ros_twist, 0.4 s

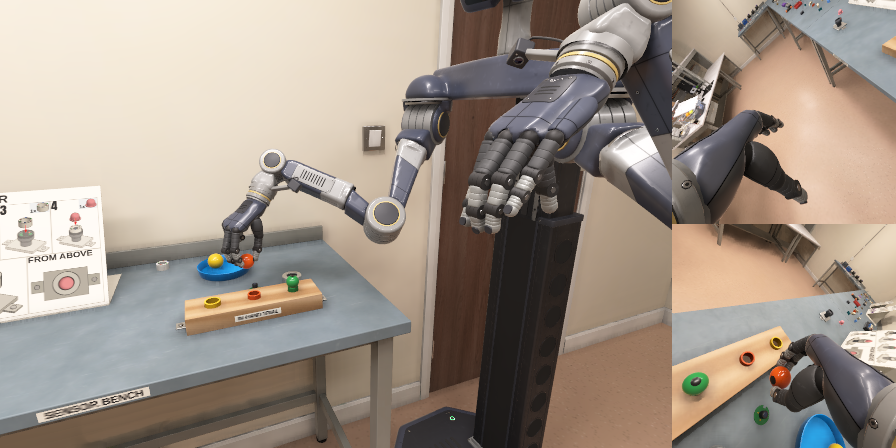R 572 -231 108, 2 4 -100, 92 40 4, 30, tips 15 24 124, 24 69 125, 7 69 125, -10 43 56, -22 42 51. L 396 337 333, 0 0 -100, -100 0 0, 96, tips 15 12 123, 21 -106 124, 4 -106 125, -13 -107 122, -28 -104 102. Base. Camera 737 610 439, -41 -86 -29, -90 43 -2

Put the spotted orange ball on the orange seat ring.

right_twist: {linear: {x: 0.010, y: 0.117, z: 0.001}, angular: {x: 0.36, y: 0.27, z: -0.37}}
right_gripper: {position: 0.015}
right_thumb: {thumb_x: 0.000, thumb_y: 0.000, thumb_z: 0.000}
right_index: {index_x: 0.000, index_y: 0.000, index_z: 0.000}
right_middle: {middle_x: 0.000, middle_y: 0.000, middle_z: 0.000}
right_ring: {ring_x: 0.000, ring_y: 0.000, ring_z: 0.000}
right_little: {little_x: 0.000, little_y: 0.000, little_z: 0.000}
left_twist: {linear: {x: 0.000, y: 0.001, z: 0.000}, angular: {x: 0.00, y: 0.00, z: 0.00}}
left_gripper: {position: 0.096}
left_thumb: {thumb_x: 0.000, thumb_y: 0.000, thumb_z: 0.000}
left_index: {index_x: 0.000, index_y: 0.000, index_z: 0.000}
left_middle: {middle_x: 0.000, middle_y: 0.000, middle_z: 0.000}
left_ring: {ring_x: 0.000, ring_y: 0.000, ring_z: 0.000}
left_little: {little_x: 0.000, little_y: 0.000, little_z: 0.000}
cmd_vel: {linear: {x: 0.000, y: 0.000}, angular: {z: 0.000}}
